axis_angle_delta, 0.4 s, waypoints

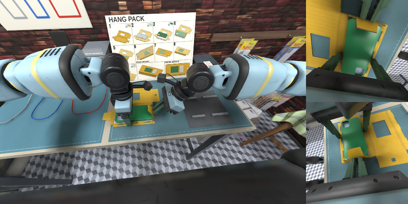R 445 -44 21, 2 62 -79, 100 -2 1, 9. L 446 66 14, 0 0 -100, -100 2 0, 89. Base. Head -6 52. Camera 208 -8 384, 61 -7 -79, -11 -99 0

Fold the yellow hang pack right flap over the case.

right position: 0.0 -1.2 0.2; rotation: -0.64 0.77 -0.03 0.1; gripper: 1.0
left position: 0.0 0.1 -0.1; rotation: -0.65 -0.29 -0.71 0.1
base: 0.0 0.0 0.0
